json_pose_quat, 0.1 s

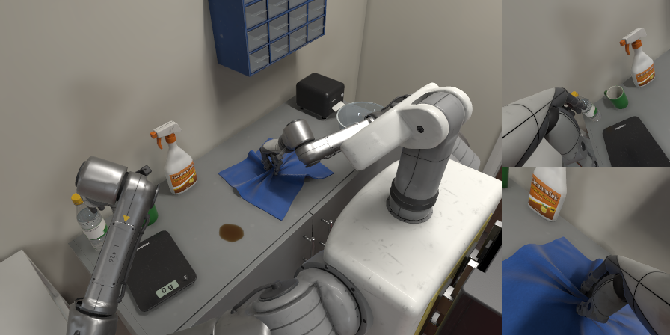R 614 -254 18, 0 0 -100, 100 -2 0, 10, tips 16 33 135, 25 59 136, 6 59 136, -11 52 131. L 605 290 255, 0 0 -100, -100 0 0, 104, tips 9 10 133, 25 -112 135, 7 -113 135, -11 -113 131. Camera -75 425 917, 56 -48 -67, -70 -71 -8
{"right": {"position": [0.614, -0.254, 0.018], "rotation": [0.001, 0.714, 0.700, 0.001], "gripper": 0.010, "thumb": [0.016, 0.033, 0.135], "index": [0.025, 0.059, 0.136], "middle": [0.006, 0.059, 0.136], "ring": [-0.011, 0.052, 0.131]}, "left": {"position": [0.605, 0.290, 0.255], "rotation": [0.001, 0.707, -0.707, -0.001], "gripper": 0.104, "thumb": [0.009, 0.010, 0.133], "index": [0.025, -0.112, 0.135], "middle": [0.007, -0.113, 0.135], "ring": [-0.011, -0.113, 0.131]}}

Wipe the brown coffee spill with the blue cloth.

{"right": {"position": [0.612, -0.238, 0.014], "rotation": [0.000, 0.715, 0.700, -0.001], "gripper": 0.000, "thumb": [0.017, 0.037, 0.134], "index": [0.025, 0.052, 0.135], "middle": [0.006, 0.053, 0.135], "ring": [-0.011, 0.051, 0.131]}, "left": {"position": [0.606, 0.289, 0.255]}}
